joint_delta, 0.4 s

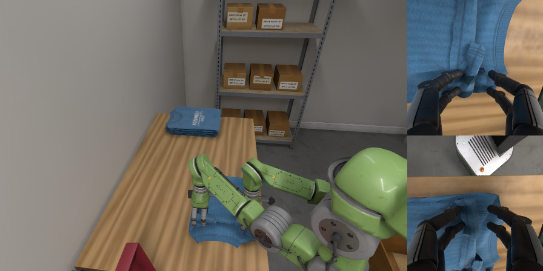R joints -46 -2 61 46 140 133 37, 372 161 42, -12 9 -99, -79 60 15, 45, tips 18 -31 147, 18 31 147, -18 31 147, -18 -31 147. L joints 12 -11 76 35 44 -135 0, 486 311 42, -12 9 -99, -78 60 15, 46, tips 18 31 147, 18 -31 147, -18 -35 146, -18 31 146. Torso joints 685. Base. Camera -2 581 868, 69 -41 -59, -51 -86 0

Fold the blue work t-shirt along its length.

R509504497498512503493501t500500500i500500500m500499500r500500500 L490519494481494491514501t500500500i500500500m500503501r500500500 B500500500
